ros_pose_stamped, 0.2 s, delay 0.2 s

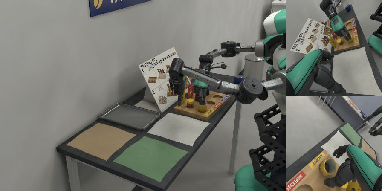R 477 75 914, 0 1 -100, 19 98 0, 75, tips 15 2 124, 23 91 126, 6 91 125, -10 40 66, -22 39 60. L 595 308 1022, 0 0 -100, 0 100 0, 96, tips 15 12 123, 21 -106 124, 4 -106 125, -13 -107 122, -28 -104 102. Base. Camera 523 1688 1676, 16 -89 -42, -99 -17 -3
right_pose: {position: {x: 0.4772, y: 0.0754, z: 0.9140}, orientation: {x: -0.094, y: -0.996, z: -0.003, w: 0.001}}
right_gripper: {position: 0.0745}
right_thumb: {thumb_x: 0.0152, thumb_y: 0.0018, thumb_z: 0.1244}
right_index: {index_x: 0.0234, index_y: 0.0914, index_z: 0.1256}
right_middle: {middle_x: 0.0059, middle_y: 0.0914, middle_z: 0.1251}
right_ring: {ring_x: -0.0098, ring_y: 0.0402, ring_z: 0.0660}
right_little: {little_x: -0.0217, little_y: 0.0388, little_z: 0.0597}
left_pose: {position: {x: 0.5950, y: 0.3076, z: 1.0216}, orientation: {x: -0.001, y: 1.000, z: -0.002, w: 0.001}}
left_gripper: {position: 0.0960}
left_thumb: {thumb_x: 0.0151, thumb_y: 0.0120, thumb_z: 0.1231}
left_index: {index_x: 0.0211, index_y: -0.1057, index_z: 0.1242}
left_middle: {middle_x: 0.0040, middle_y: -0.1062, middle_z: 0.1253}
left_ring: {ring_x: -0.0125, ring_y: -0.1069, ring_z: 0.1216}
left_little: {little_x: -0.0281, little_y: -0.1044, little_z: 0.1022}
base: {forward: 0.0000, left: 0.0000, turn_left: 0.000}

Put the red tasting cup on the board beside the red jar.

right_pose: {position: {x: 0.4447, y: 0.0084, z: 0.9222}, orientation: {x: -0.150, y: -0.989, z: -0.003, w: -0.002}}
right_gripper: {position: 0.0751}
right_thumb: {thumb_x: 0.0153, thumb_y: 0.0012, thumb_z: 0.1243}
right_index: {index_x: 0.0233, index_y: 0.0913, index_z: 0.1256}
right_middle: {middle_x: 0.0059, middle_y: 0.0915, middle_z: 0.1251}
right_ring: {ring_x: -0.0098, ring_y: 0.0402, ring_z: 0.0652}
right_little: {little_x: -0.0215, little_y: 0.0388, little_z: 0.0597}
left_pose: {position: {x: 0.5948, y: 0.3069, z: 1.0219}, orientation: {x: -0.001, y: 1.000, z: -0.002, w: 0.001}}
